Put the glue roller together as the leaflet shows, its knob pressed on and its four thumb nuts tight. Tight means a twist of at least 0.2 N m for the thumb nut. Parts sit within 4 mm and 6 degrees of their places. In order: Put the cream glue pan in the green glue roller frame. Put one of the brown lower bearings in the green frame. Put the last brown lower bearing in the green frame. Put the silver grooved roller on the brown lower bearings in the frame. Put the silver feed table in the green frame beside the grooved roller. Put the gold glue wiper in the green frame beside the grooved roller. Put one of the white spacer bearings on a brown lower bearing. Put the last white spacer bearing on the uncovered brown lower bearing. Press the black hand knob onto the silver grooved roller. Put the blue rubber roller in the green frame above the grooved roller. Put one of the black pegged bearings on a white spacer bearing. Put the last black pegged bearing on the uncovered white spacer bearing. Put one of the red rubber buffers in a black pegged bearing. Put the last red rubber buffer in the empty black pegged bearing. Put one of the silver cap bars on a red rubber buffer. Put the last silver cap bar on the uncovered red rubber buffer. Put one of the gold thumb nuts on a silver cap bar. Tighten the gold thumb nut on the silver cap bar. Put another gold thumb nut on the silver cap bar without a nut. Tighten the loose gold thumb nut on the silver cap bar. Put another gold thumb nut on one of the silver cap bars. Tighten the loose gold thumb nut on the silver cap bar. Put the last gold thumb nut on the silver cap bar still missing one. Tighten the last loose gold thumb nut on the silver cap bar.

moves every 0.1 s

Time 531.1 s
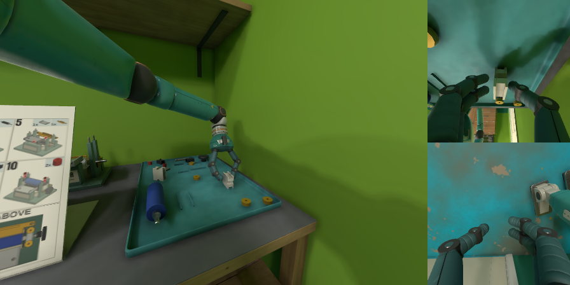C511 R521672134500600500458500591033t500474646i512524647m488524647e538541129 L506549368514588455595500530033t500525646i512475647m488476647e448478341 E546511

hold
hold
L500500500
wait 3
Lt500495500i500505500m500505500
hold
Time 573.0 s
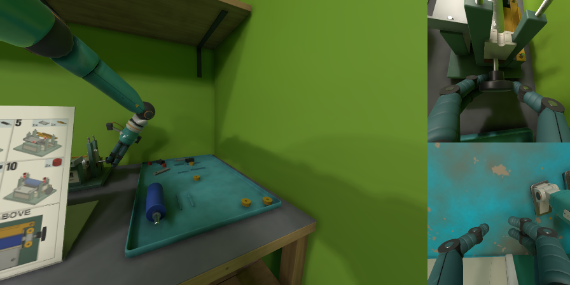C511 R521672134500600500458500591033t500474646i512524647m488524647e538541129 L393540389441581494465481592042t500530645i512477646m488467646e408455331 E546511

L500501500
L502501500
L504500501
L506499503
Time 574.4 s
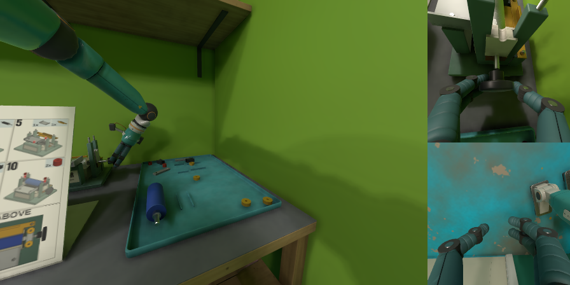C511 R521672134500600500458500591033t500474646i512524647m488524647e538541129 L395541389440580493465482592042t500530645i512477646m488467646e410456332 E546511

L497500499
L496500499
L496500498
L496500498
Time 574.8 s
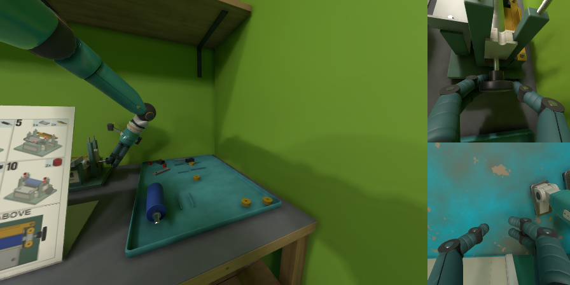C511 R521672134500600500458500591033t500474646i512524647m488524647e538541129 L393541389440580493465482592042t500530645i512477646m488467646e409456332 E546511

hold
hold
hold
hold
hold
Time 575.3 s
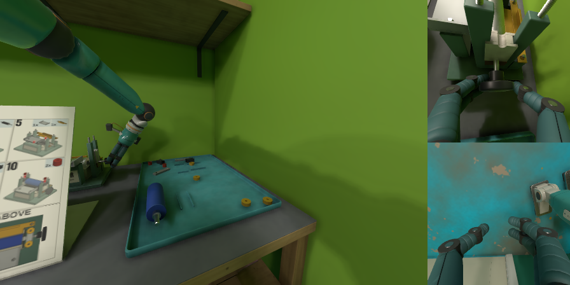C511 R521672134500600500458500591033t500474646i512524647m488524647e538541129 L393541389440580493465482592042t500530645i512477646m488467646e408456332 E546511

L498500498
L495500497
L494501497
L494501497
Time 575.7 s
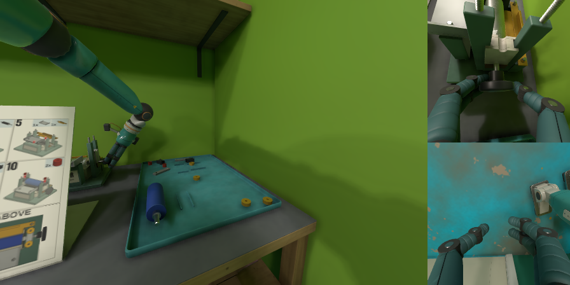C511 R521672135500600500458500591033t500474646i512524647m488524647e538541130 L391541388440580493465482592042t500530645i512477646m488467646e407455331 E546511

L494500497
L494501497i500510498m500532489
L495501498
hold
L499501499
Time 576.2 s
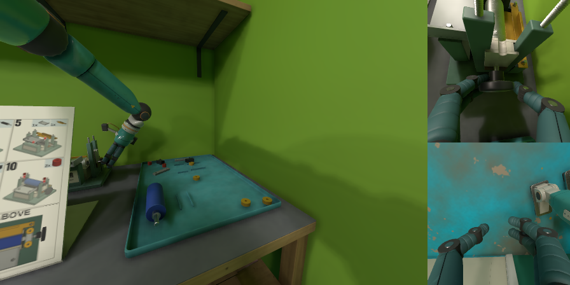C511 R521672134500600500458500591033t500474646i512524647m488524647e538541129 L390541387441580493465482592041t500530645i512477646m488467646e406455330 E546511

L502501500
L504501501
L505501501
L506500502
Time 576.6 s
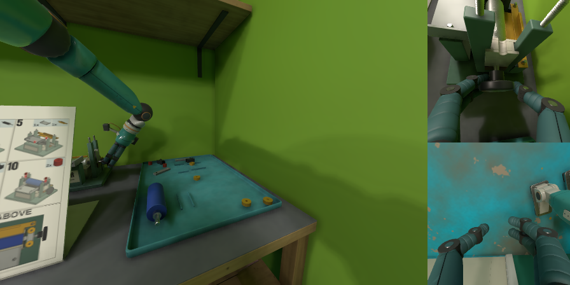C511 R521672135500600500458500591033t500474646i512524647m488524647e538541130 L391541388440580493465482592042t500530645i512477646m488467646e407455331 E546511

L506500502500500499500
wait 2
L504501501t500484496i500505499m500517496
Lt500499500i500501500m500501500
Lt500501500i500499500m500499500
Lt500502500i500497500m500498500
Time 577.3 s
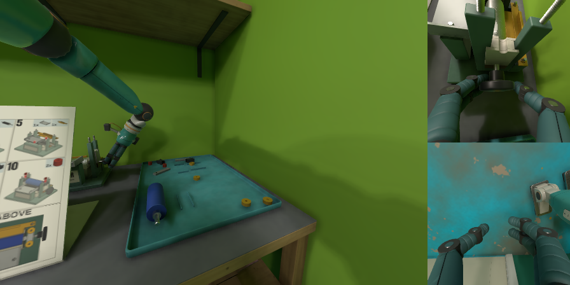C511 R522672135500600500458500591033t500474646i512524647m488524647e538541130 L391541388440580493465482592044t500532645i512476646m488466647e407456331 E546511

Lt500503500i500496500m500497500
Lt500507500i500486500m500492500
Lt500513500i500477500m500488500
Lt500509500i500476499m500493500
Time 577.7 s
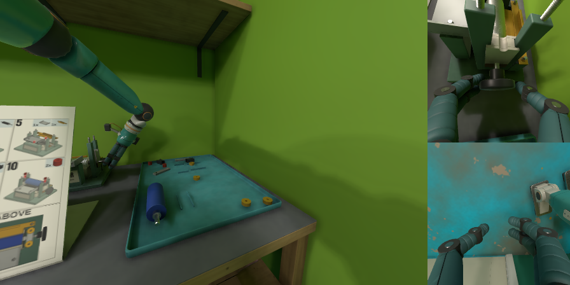C511 R521672134500600500458500591033t500474646i512524647m488524647e538541129 L392541388440580493465482592056t500537645i512468647m488460647e408456331 E546511

Li500486499m500498500
Li500498500
Li500504501
hold
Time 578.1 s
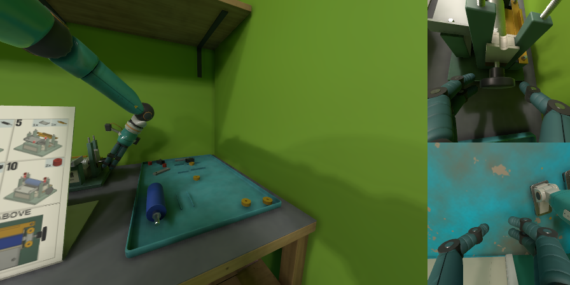C511 R521672135500600500458500591033t500474646i512524647m488524647e538541129 L392541388441580493465482592073t500544645i512453646m488455647e408456331 E546511

L500495500
L499486500
L498478500
L499475499499501500500
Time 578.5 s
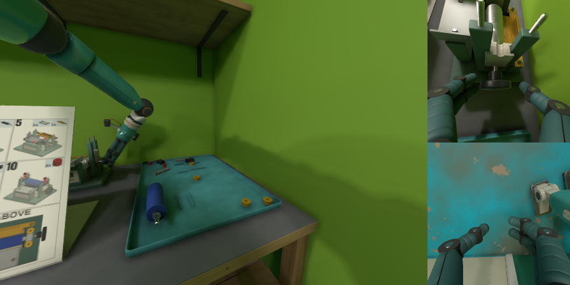C511 R521672135500600500458500591033t500474646i512524647m488524647e538541129 L392536388441580493465482592072t500544645i512456647m488456647e406454330 E546511

L500474499
L500474500
L500474500499500499500
L503474499499501499500
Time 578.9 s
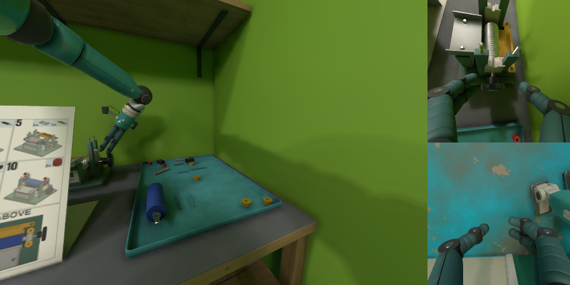C511 R521672134500600500458500591033t500474646i512524647m488524647e538541129 L392524388441581493466483592072t500544645i512456647m488456647e402450327 E546511

L508476494498503499500
L515479489496507496500
L524484480492514492500
L536491470487522488500
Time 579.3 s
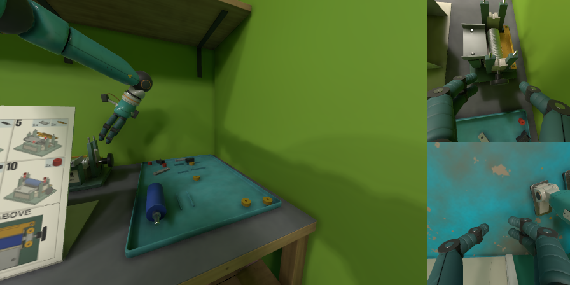C511 R521672134500600500458500591033t500474646i512524647m488524647e538541129 L399515383446584494476491597072t500545645i512456647m488456647e397447322 E546511

L544497465486526486500
L548500463487527486500e486501488
L549504462488528486500
L549509460489530486500
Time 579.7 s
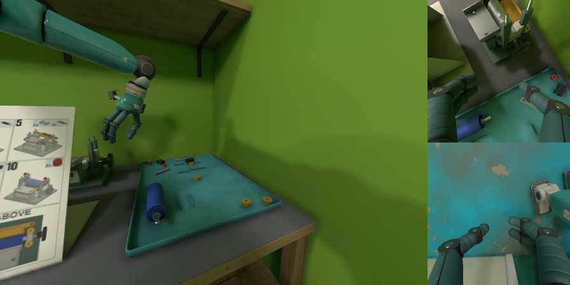C511 R521672135500600500458500591033t500474646i512524647m488524647e538541129 L417515370460592497512509599072t500545645i512456647m488456647e391447316 E546511

L545516460490530486500
L542521462491530486500
L541526464493530486500
L541531465495530486500
